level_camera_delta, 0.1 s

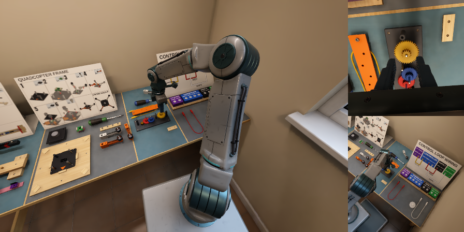R -78 543 543, 0 100 2, 38 2 -92, 33. Base. Camera 642, 0 75 66, 100 0 0

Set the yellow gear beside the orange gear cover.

R500522499499509500500
